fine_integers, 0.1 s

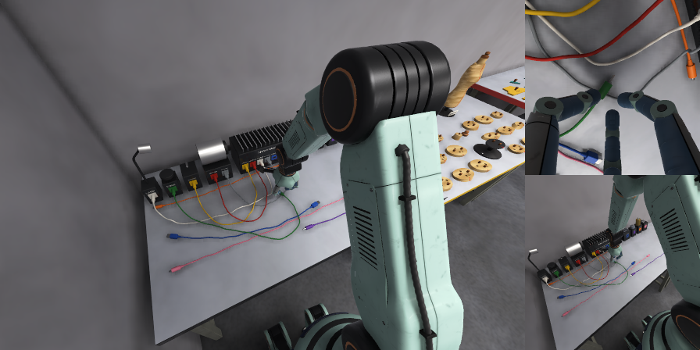R 485 -78 48, 26 -9 -96, 44 -88 20, 21, tips 0 -25 147, 13 8 147, -13 8 147. Base. Camera 47 181 681, 62 -24 -75, -37 -93 0
48550,-7784,4786,28850,7060,3420,2133,0,-2499,14663,1335,814,14663,-1331,768,14651,0,0,0

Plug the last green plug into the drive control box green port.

48150,-7790,5032,27827,8244,4903,2151,0,-2491,14664,1334,801,14667,-1324,758,14654,3,-3,-2
